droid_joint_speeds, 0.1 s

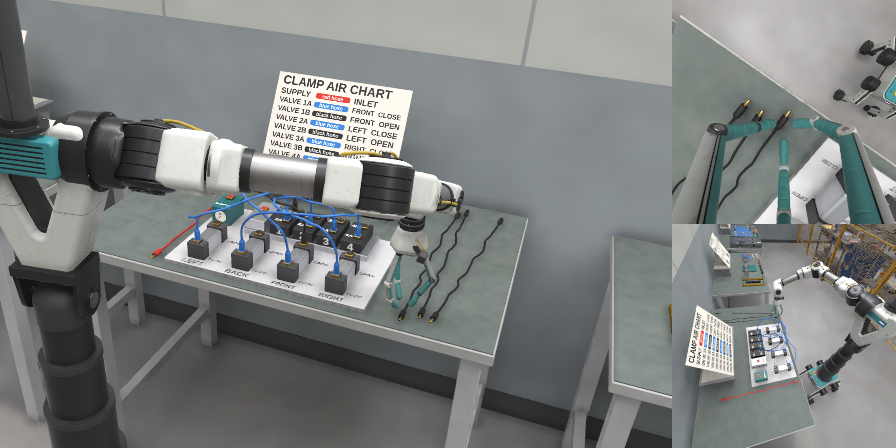R joints 57 90 -82 77 -84 65 81, 373 -641 888, 0 0 -100, 10 100 0, 28, tips 0 -21 200, 18 11 199, -18 10 199. Torso joints 459. Base. Camera -934 -678 1803, 86 14 -48, 18 -98 5

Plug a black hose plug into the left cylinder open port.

[-0.02, -0.01, -0.02, -0.01, 0.01, -0.03, 0.00, 0.84, 0.000, 0.000, 0.000, 0.000, 0.000, 0.000, 0.000, 0.000, 0.000, 0.000, 0.000, 0.000, 0.00]
